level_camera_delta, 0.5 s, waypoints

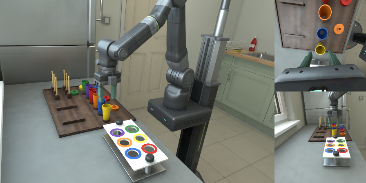R -100 395 837, 0 100 0, 75 0 66, 56. Base. Camera 523, 4 39 92, 100 -9 0

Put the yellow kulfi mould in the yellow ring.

R501544500 B500500500
